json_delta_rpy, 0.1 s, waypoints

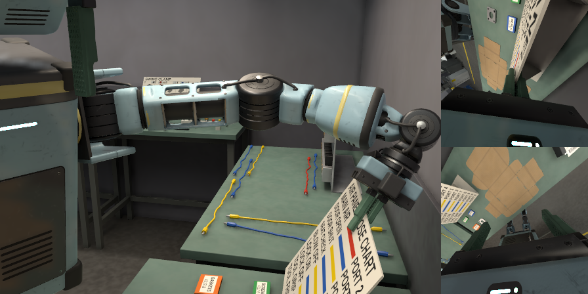R 429 -58 540, 0 0 -100, 0 -100 0, 110. L 479 494 237, -28 -49 -83, 75 42 -51, 3. Base. Camera 761 -181 577, -65 71 -26, 74 68 -1

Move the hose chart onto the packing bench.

{"right": {"position": {"x": -1.0, "y": -0.3, "z": 0.6}, "rotation": {"roll": 0.0, "pitch": 0.0, "yaw": -0.1}}, "left": {"position": {"x": -0.3, "y": -0.7, "z": -18.6}, "rotation": {"roll": 0.1, "pitch": 0.4, "yaw": -0.1}, "grip": 0.00}, "base": {"forward": -0.1, "left": 0.4, "turn_left": 0.0}}
